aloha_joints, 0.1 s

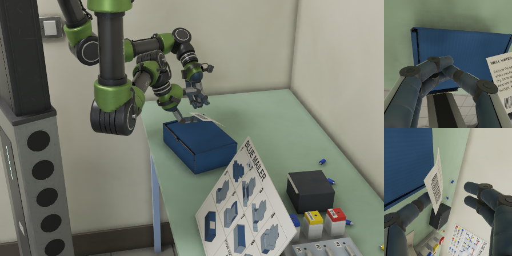R joints -45 -13 110 -20 -94 49, 434 -63 202, 82 -21 -54, 56 9 82, 45, tips 0 -31 144, 12 31 146, -12 32 146. L joints -3 8 81 56 -89 88, 510 65 150, 1 -28 -96, -8 -96 28, 0, tips 0 0 142, 12 -1 145, -12 -2 144. Torso joints 808. Base. Camera -459 -1439 1043, 47 74 -48, 85 -53 0
[-0.059, 0.144, 1.420, 0.982, -1.561, 1.529, 0.00, 0.000, 0.000, 0.142, 0.012, -0.001, 0.145, -0.012, -0.002, 0.144, -0.789, -0.226, 1.916, -0.352, -1.649, 0.849, 0.36, 0.000, -0.031, 0.144, 0.012, 0.031, 0.146, -0.012, 0.032, 0.146, 0.808, 0.000, 0.000, 0.000]

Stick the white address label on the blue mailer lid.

[-0.053, 0.143, 1.417, 0.997, -1.564, 1.523, 0.00, 0.000, -0.018, 0.130, 0.012, 0.015, 0.135, -0.012, 0.014, 0.136, -0.881, -0.117, 1.760, -0.429, -1.597, 1.122, 0.34, 0.000, -0.029, 0.144, 0.012, 0.030, 0.146, -0.012, 0.030, 0.146, 0.808, 0.000, 0.000, 0.000]
